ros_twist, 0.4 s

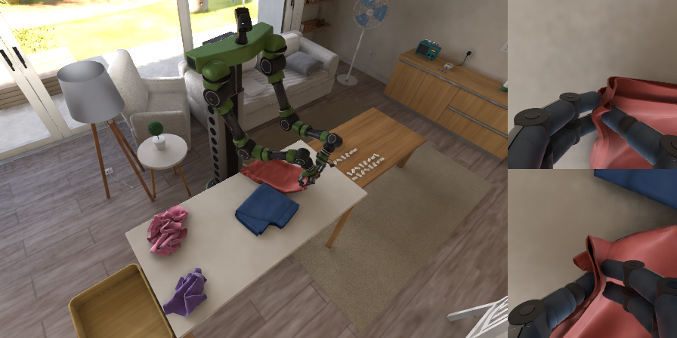R 614 -52 883, -3 -1 -100, -85 -52 3, 0, tips 0 -1 144, 12 16 145, -12 15 146. L 607 88 886, 0 0 -100, -12 -99 0, 0, tips 0 16 143, 12 -1 146, -12 1 146. Base. Camera 1020 -1048 2140, -42 51 -75, 73 68 5

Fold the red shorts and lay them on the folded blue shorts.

right_twist: {linear: {x: -0.001, y: -0.001, z: 0.087}, angular: {x: 0.00, y: 0.00, z: 0.00}}
right_gripper: {position: 0.000}
right_thumb: {thumb_x: 0.000, thumb_y: 0.000, thumb_z: 0.000}
right_index: {index_x: 0.000, index_y: 0.000, index_z: 0.000}
right_middle: {middle_x: 0.000, middle_y: 0.000, middle_z: 0.000}
left_twist: {linear: {x: 0.001, y: -0.001, z: 0.088}, angular: {x: 0.00, y: 0.00, z: 0.00}}
left_gripper: {position: 0.000}
left_thumb: {thumb_x: 0.000, thumb_y: 0.000, thumb_z: 0.000}
left_index: {index_x: 0.000, index_y: 0.000, index_z: 0.000}
left_middle: {middle_x: 0.000, middle_y: 0.000, middle_z: 0.000}
cmd_vel: {linear: {x: 0.000, y: 0.000}, angular: {z: 0.000}}
